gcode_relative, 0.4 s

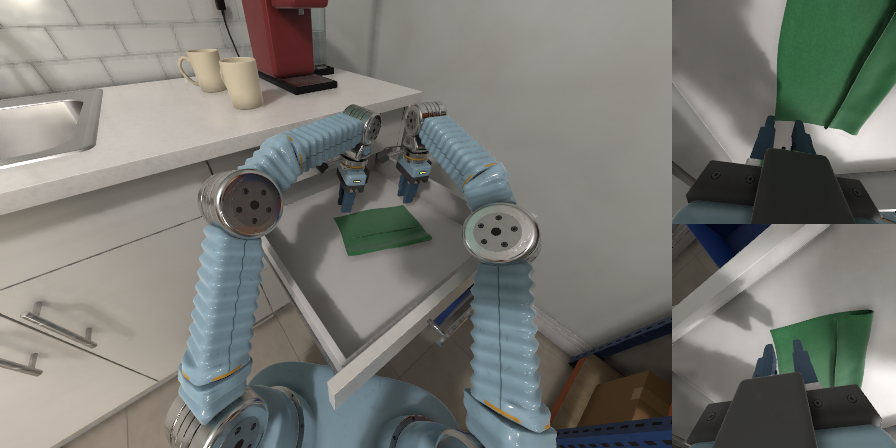R 632 -103 680, 0 -1 -100, -92 -40 0, 26. L 557 73 682, -6 13 -99, -92 -40 0, 26. Camera 55 14 1091, 71 12 -69, 17 -99 0

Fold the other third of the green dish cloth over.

T1 G91 G1 X3.4 Y3.8 Z-21.9
T2 G91 G1 X2.5 Y3.2 Z-21.8 A0.0 B0.0 C0.5 S26.2
